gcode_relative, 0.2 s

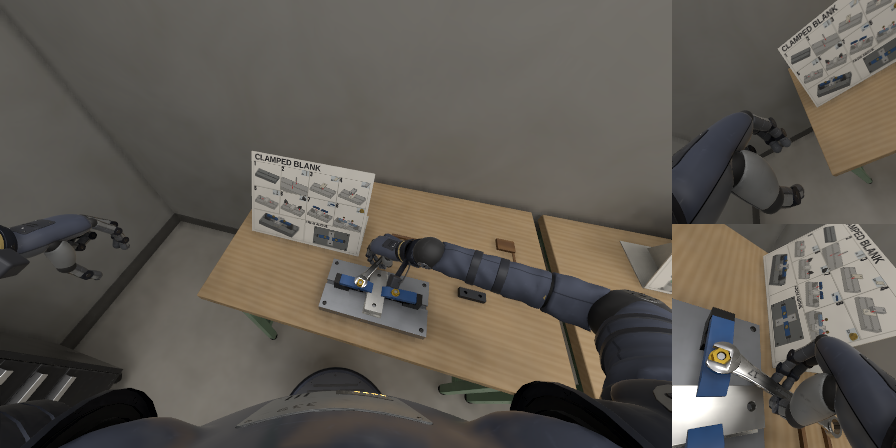R 473 -133 98, 7 0 -100, 70 71 5, 13, tips 15 30 124, 24 58 125, 6 58 126, -10 43 56, -22 42 51. L 351 429 364, 0 0 -100, -98 18 0, 49, tips 15 -15 124, 24 -78 125, 6 -79 125, -10 -40 66, -21 -39 60. Base. Camera 124 -1 771, 59 -1 -80, -1 -100 0

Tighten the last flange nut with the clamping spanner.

T1 G91 G1 X-7.3 Y-6.7 Z0.2 A0.1 B0.1 C-6.8 S0.3
T1 M100 (thumb) 1.2 -0.3 -0.1
T2 G91 G1 X0.0 Y0.0 Z0.0 A0.0 B0.0 C0.0 S49.1
